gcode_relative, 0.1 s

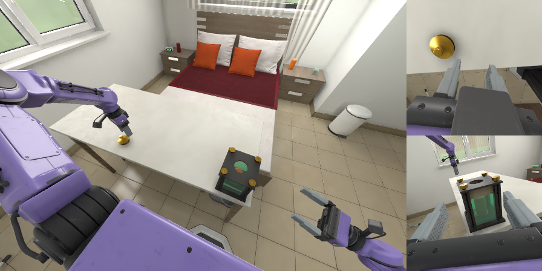R 356 -227 189, 28 96 4, 96 -28 0, 94. L 399 594 141, 1 1 -100, -24 -97 -1, 46. Base. Camera 120 31 693, 58 25 -77, 39 -92 0

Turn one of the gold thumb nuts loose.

T2 G91 G1 X-0.7 Y-21.0 Z5.5 A-0.2 B-0.1 C-3.0 S45.9
